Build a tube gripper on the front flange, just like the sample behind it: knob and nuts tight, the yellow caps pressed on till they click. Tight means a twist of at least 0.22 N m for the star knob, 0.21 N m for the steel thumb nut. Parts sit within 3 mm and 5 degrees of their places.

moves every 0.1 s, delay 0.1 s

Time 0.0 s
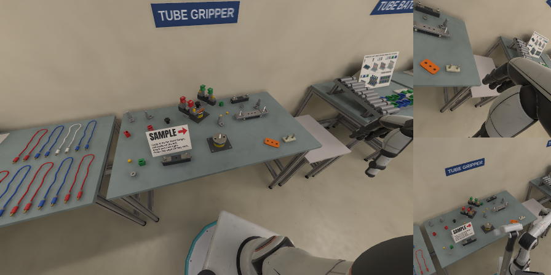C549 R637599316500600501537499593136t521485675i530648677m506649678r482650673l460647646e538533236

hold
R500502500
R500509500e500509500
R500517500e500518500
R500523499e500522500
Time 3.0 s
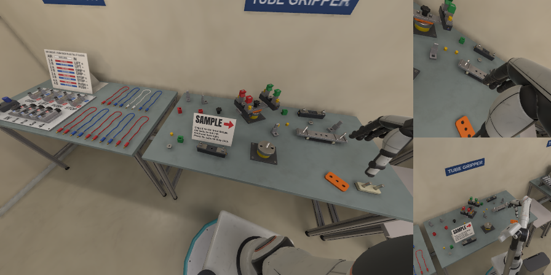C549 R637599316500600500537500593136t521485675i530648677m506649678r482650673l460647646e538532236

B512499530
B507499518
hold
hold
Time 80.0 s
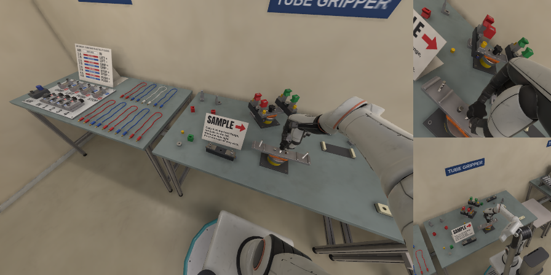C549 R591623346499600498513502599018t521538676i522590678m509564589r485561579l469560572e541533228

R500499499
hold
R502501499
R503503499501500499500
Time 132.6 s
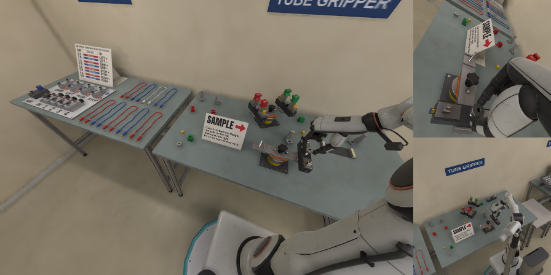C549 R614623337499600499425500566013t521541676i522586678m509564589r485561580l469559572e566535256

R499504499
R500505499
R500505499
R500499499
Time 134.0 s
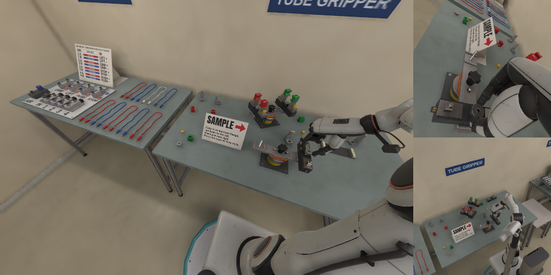C549 R615625337499600499425500566015t521539676i522587678m509564588r485561580l469559572e566535256

R500499499t500499500i499502500
R502499498499500498500t500497500i499504500
R504499496498500496500t500491500i500511500m500498507r501497504l501498505
R505499495498500496500t500489500i500516500m500499505r501496506l500498505
R505499495498500497500t500493500i500514500m499498510r500498509l501497508
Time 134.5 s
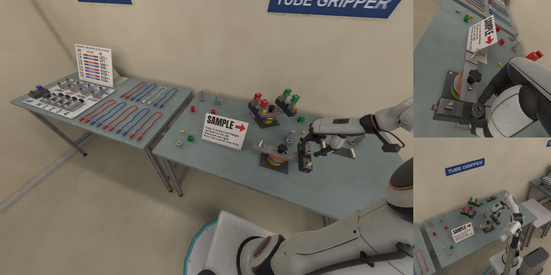C549 R616625336502600498425503566022t521535677i521593678m509563590r486560581l469558573e566535256

R503500496499500498500i500506500m499499510r500499505
Rm500500508r500500503l500500504
Rm500500505r500500503l500500503
Rr500500503
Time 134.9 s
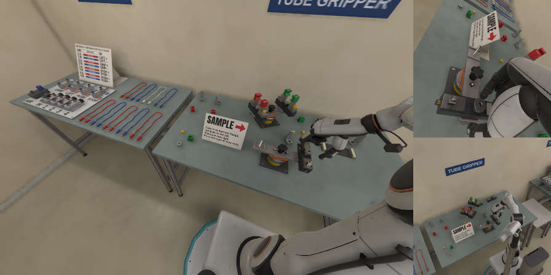C549 R617625335505600496425506566035t521528677i522606678m509562603r486557589l470556581e565535255

Rr500500503l501500502
Rr500500503l501500501
Rr500500502
R500501500
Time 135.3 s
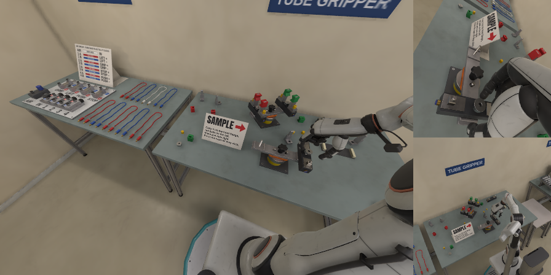C549 R617625335505600496425506566035t521528677i522606678m509561605r486557593l470556584e565535255

hold
hold
hold
R509498499
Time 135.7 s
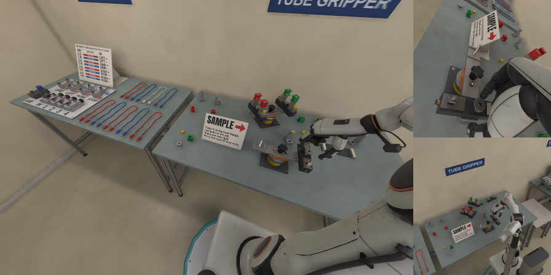C549 R617626335505600496425506566035t521528677i522606678m509561605r486557594l470556584e565535255

R519498499
R521498498
R517499495i500497500
R512498490i500496500
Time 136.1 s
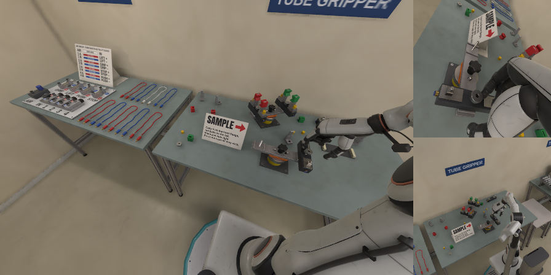C549 R623625335504600496425506566036t521528677i521609678m509561605r486557594l470556584e569536257

R507498485i500495500
R500499482i501494500
R493500481
R484500483499499500500i502496500m500501501
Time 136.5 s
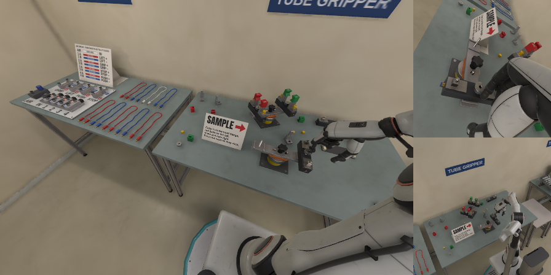C549 R627625330505600497425506566034t521528677i520606678m509561605r486557594l470556584e569536256

R479500488i501502500
R479501496i501505500
R482501503i500507501
R486500510i500507501
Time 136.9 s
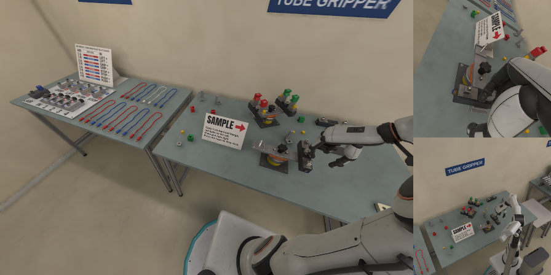C549 R621625325505600496425506566032t521528677i522599677m509562605r486557594l470556584e563534252

R491499515i499506501
R499499517i499504500
R507499517i498504500
R513499515
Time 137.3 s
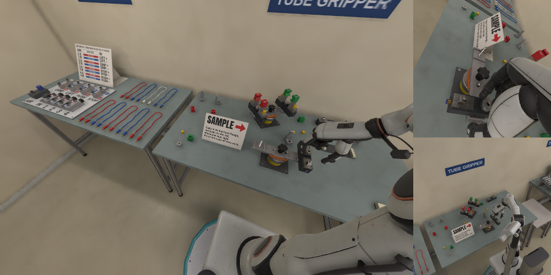C549 R617625331505600495425507565035t521528677i523607678m509562606r486557594l470556584e564534253

R517499511
R518500504i499497500
R516500497i500496500
R511500489i500496500
